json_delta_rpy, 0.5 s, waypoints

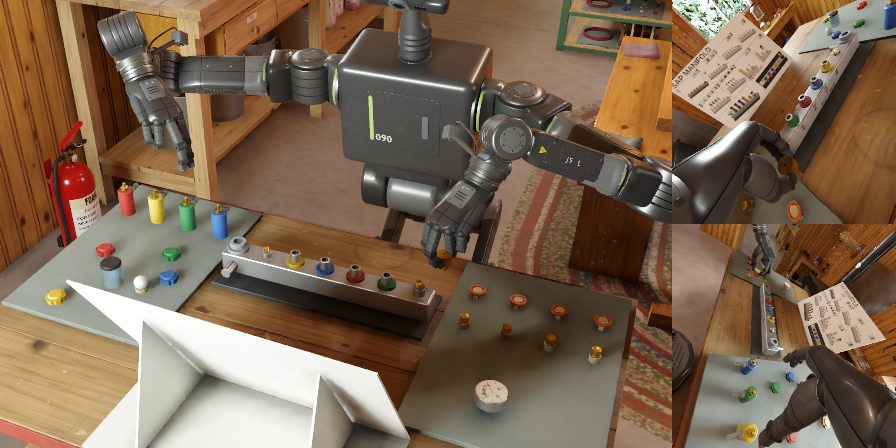R 438 -339 179, 0 0 -100, 50 86 0, 96, tips 15 -12 123, 23 106 124, 6 106 125, -10 40 66, -21 39 60. L 440 186 89, -1 0 -100, -88 47 0, 20, tips 15 -28 124, 24 -63 126, 7 -63 125, -10 -42 56, -22 -42 51. Base. Camera 1540 442 896, -77 -32 -56, -38 92 0

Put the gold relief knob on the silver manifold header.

{"right": {"position": {"x": -0.2, "y": -0.9, "z": -0.1}, "rotation": {"roll": 0.1, "pitch": 0.0, "yaw": 0.0}, "thumb": {"thumb_x": -0.2, "thumb_y": 0.3, "thumb_z": 0.1}, "index": {"index_x": -0.7, "index_y": 0.1, "index_z": 0.0}, "ring": {"ring_x": 0.1, "ring_y": -0.1, "ring_z": 0.8}, "little": {"little_x": 0.2, "little_y": 0.1, "little_z": 0.0}}, "left": {"position": {"x": 44.9, "y": -199.4, "z": 20.6}, "rotation": {"roll": -0.2, "pitch": -0.1, "yaw": 5.1}, "grip": 0.05, "thumb": {"thumb_x": 1.7, "thumb_y": -16.1, "thumb_z": -4.8}, "index": {"index_x": -1.7, "index_y": 7.7, "index_z": -2.6}, "middle": {"middle_x": -0.4, "middle_y": 8.0, "middle_z": -3.0}, "ring": {"ring_x": -0.2, "ring_y": -0.2, "ring_z": -0.4}, "little": {"little_x": 0.7, "little_y": 0.8, "little_z": 0.8}}}
